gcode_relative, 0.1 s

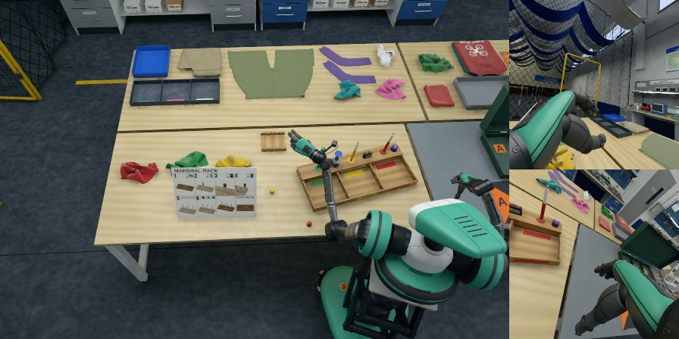R 451 -168 256, 0 0 -100, 100 0 0, 96, tips 15 -12 123, 21 106 124, 4 106 125, -13 107 122, -28 104 102. L 486 635 317, 71 59 -37, 25 -71 -66, 42, tips 15 -18 125, 24 -75 125, 6 -75 126, -10 -41 66, -21 -39 59. Base. Camera -625 506 1725, 51 16 -84, 30 -95 0

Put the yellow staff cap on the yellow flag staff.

T2 G91 G1 X3.3 Y13.7 Z-3.7 A3.5 B0.1 C-0.6 S41.8
